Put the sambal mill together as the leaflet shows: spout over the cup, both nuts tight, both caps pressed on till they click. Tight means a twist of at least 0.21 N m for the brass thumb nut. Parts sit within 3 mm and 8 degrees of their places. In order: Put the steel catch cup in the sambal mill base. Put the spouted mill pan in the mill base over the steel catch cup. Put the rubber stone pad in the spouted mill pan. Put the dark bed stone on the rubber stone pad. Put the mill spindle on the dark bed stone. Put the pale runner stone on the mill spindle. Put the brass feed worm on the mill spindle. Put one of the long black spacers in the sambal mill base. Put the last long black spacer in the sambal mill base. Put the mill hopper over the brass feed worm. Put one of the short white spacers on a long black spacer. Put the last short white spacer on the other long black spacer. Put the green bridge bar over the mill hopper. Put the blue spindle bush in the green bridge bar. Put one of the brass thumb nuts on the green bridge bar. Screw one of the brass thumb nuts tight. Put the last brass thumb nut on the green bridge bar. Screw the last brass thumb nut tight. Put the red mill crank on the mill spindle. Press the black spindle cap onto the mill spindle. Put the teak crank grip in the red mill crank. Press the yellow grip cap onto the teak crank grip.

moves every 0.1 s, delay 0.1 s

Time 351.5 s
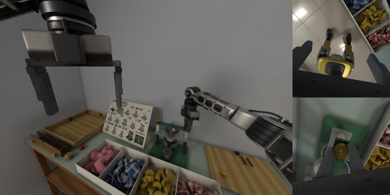C518 R560587375500600500501500400026e590546311 L470521297500600500595500530110e415500266

R501500501500554500500
R501500501500550500514
R501500501500531500509
R500500500500511500500
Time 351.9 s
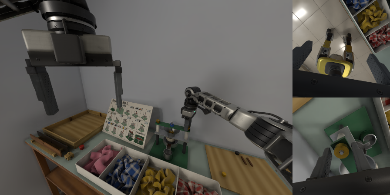C518 R560587375500600500432500426040e590547311 L470521297500600500595500530110e415500265

hold
R500500500
hold
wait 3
R500500500500478500500
